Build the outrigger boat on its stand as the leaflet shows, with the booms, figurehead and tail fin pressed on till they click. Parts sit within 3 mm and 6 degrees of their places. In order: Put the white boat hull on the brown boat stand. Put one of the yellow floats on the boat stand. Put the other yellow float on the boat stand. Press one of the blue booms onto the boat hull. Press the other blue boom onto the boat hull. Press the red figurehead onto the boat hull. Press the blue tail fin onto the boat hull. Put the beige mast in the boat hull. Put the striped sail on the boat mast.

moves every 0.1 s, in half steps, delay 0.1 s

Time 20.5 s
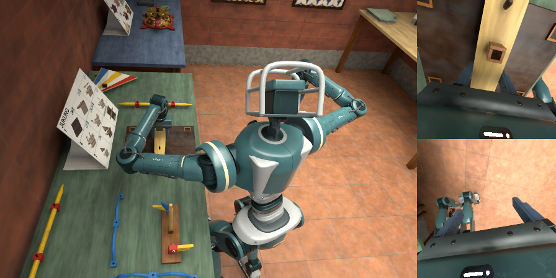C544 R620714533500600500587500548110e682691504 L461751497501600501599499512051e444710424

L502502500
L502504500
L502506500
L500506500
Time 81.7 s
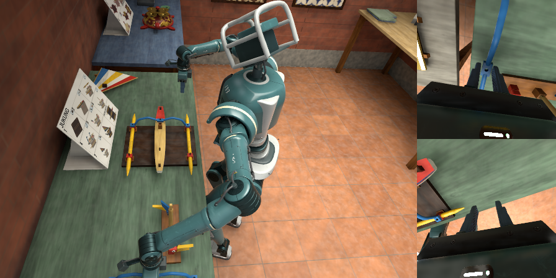C544 R483733575501600500504500600040e546681615 L474756337500600501491499600019e536663358

hold
hold
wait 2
L500478500e512500499
L498452500
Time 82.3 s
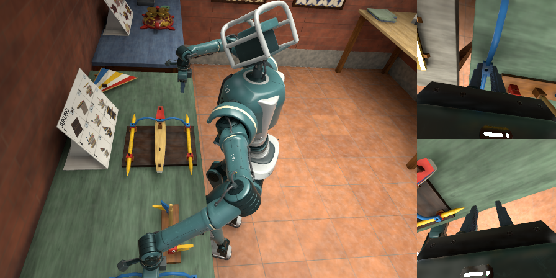C544 R483732575501600500504500600040e546680615 L474755337500600501491499600019e537663358

L494424499
L486412501
L460416503
L433432504e460510496
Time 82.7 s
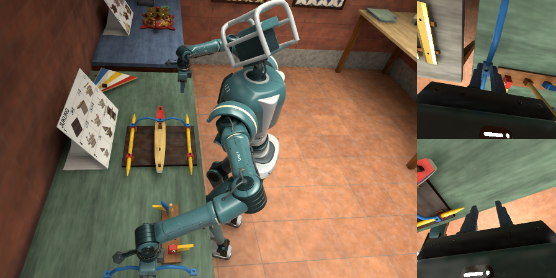C544 R483733575501600500504500600040e546680615 L471738337500600500491500600019e539659359

L413448506502498500500
L406456510
L405464516500498500500
L407470526
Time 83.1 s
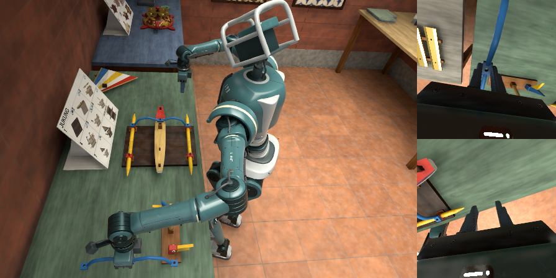C544 R483732575501600500504500600040e546680615 L449727340500600501490499599019e524664358

L420480548498498500500
L435486569
L449490585500498500500
L459492593
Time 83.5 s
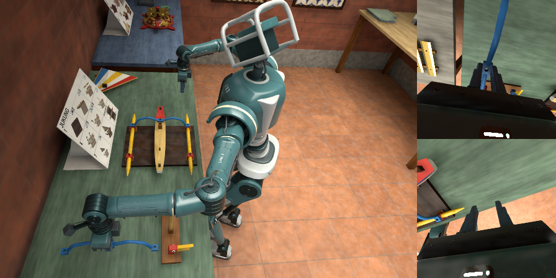C544 R483732575501600500504500600040e546680615 L437725352500600501489499599019e513668360

L468496597500498500500
L476498599
L489500601
L496500603
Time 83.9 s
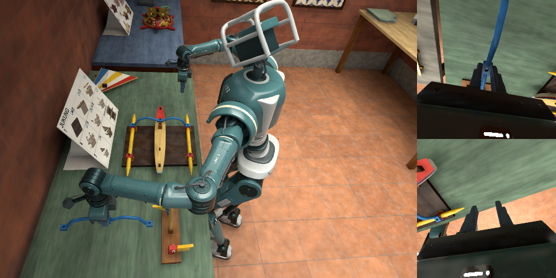C544 R483733575501600500504500600040e546680615 L432724376500600500488500599019e507670362

L500500604
L504498604
L508500603
L512502604
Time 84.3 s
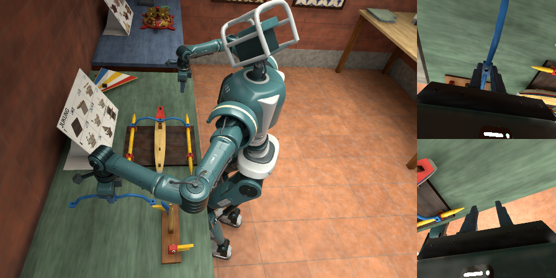C544 R483732575501600500504500600040e546680615 L433724397500600500488500599019e502672364

L518502603
L526500601
L535502595
L542504591
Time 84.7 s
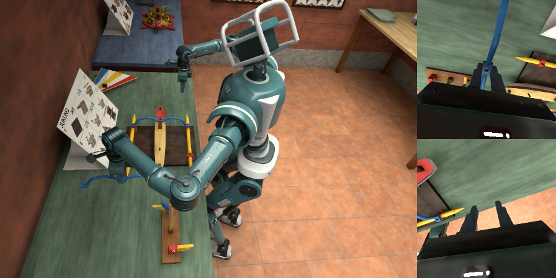C544 R483733575501600500504500600040e546680615 L438724416500600500488500599019e496675367

L550506589
L554506589e471508517
L554506589
L550506588
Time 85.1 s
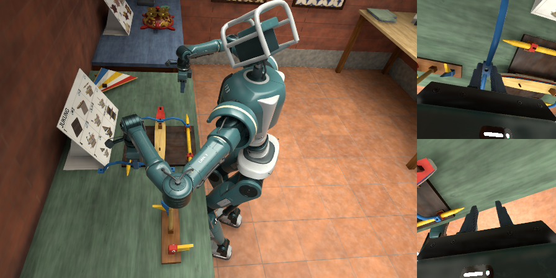C544 R483733575501600500504500600040e546681615 L449725435500600501488499599019e489678371

L546510590
L541512594
L539514594
L536518590
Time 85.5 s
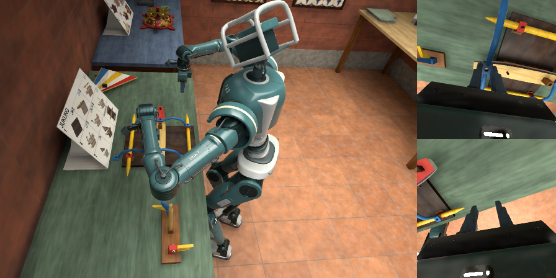C544 R483732575501600500504500600040e546680615 L458728454500600500488500599019e477683382

L531530587
L523542579
L511546553
L505542525
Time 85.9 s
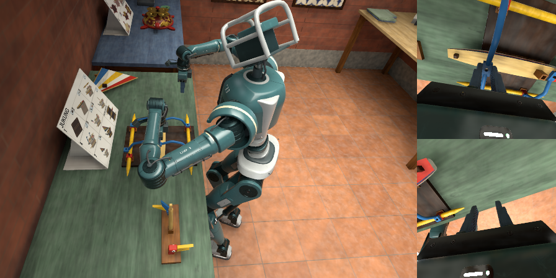C544 R483733575501600500504500600040e546681615 L463736470500600500488500599019e469690396

L502526508
hold
hold
hold
hold
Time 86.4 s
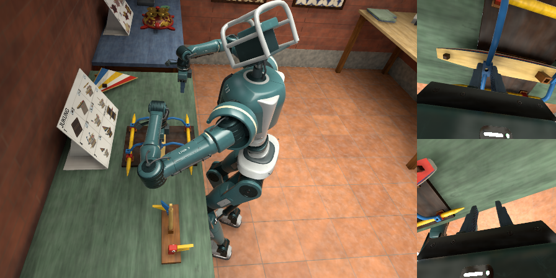C544 R483733575501600500504500600040e546681615 L463739471500600501488499599019e469692396

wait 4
L500504502
L501508504
L501510504
L500510502
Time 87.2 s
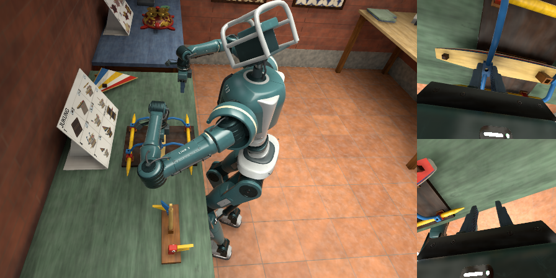C544 R483733575501600500504500600040e546681615 L464740471500600501488499599019e469693397

L500510500
L500510500
L500508500
L500508500
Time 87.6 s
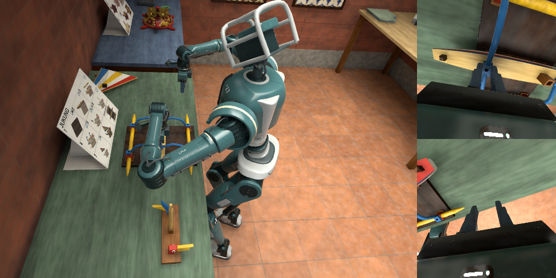C544 R483732575501600500504500600040e546680615 L464742471500600501488499599019e469693397

L500508500
hold
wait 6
L500502500
L502506500
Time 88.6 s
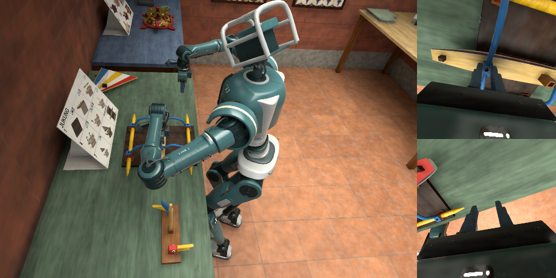C544 R483732575501600500504500600040e546681615 L464743471500600501488499599019e469694396

L502508500
L500508498
L500510500
L500510500
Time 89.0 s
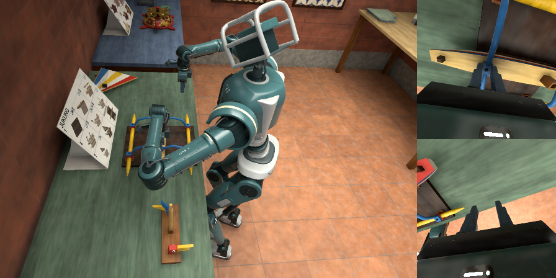C544 R483732575501600500504500600040e546681615 L464745471500600501488499599019e470694396

L500510500
L500510500
L500512500e500498498
L500514500
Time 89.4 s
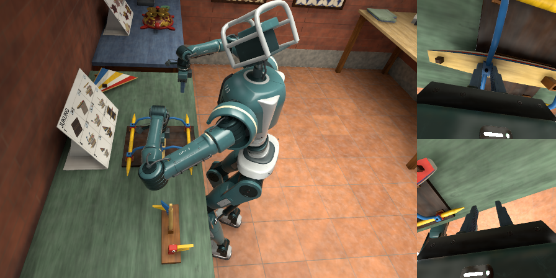C544 R484732575501600500504500600040e546681615 L464745471500600501488499599019e470694396

hold
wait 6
L500508500
L500504500
L500500500
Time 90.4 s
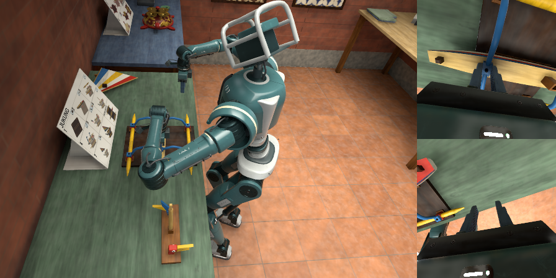C544 R483733575501600500504500600040e546681615 L464745471500600501488499599019e469694396

L500496500
L500494500
L500492500
hold
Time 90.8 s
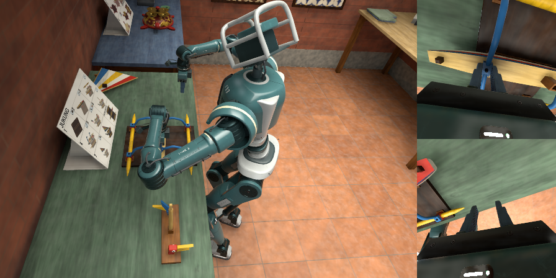C544 R483732575501600500504500600040e546681615 L464745471500600500488500599019e469694396

hold
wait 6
L500502502
L502506502
L502506502
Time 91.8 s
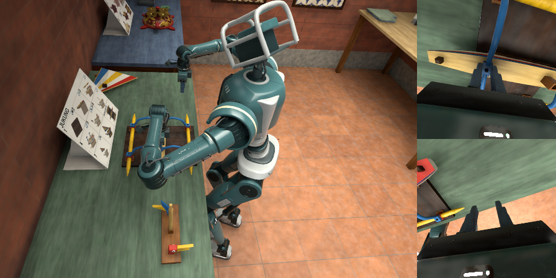C544 R483732575501600500504500600040e546681615 L464745471500600501488499599019e469694396

hold
hold
L500500502500500500515
L500498502
hold
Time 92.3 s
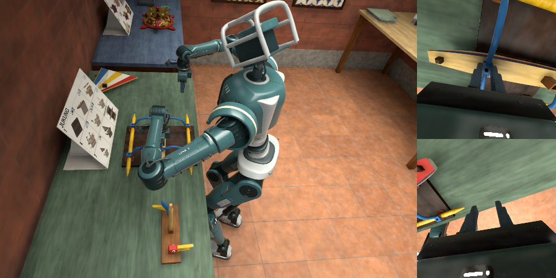C544 R483732575501600500504500600040e546681615 L464745471500600501488499599023e470694396

hold
hold
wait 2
L500476498
L500452498498502500504
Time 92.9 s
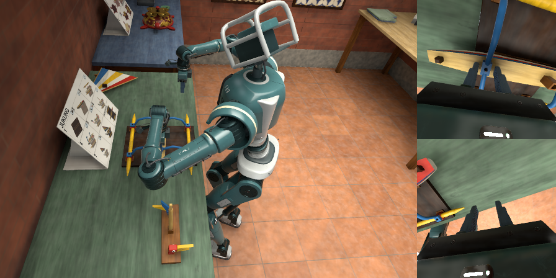C544 R483733575501600500504500600040e546681615 L464745471500600501488499599034e469693396

L497440497498510500500
L496442489500518500497
L488452472500528500500
L482466453500534498500
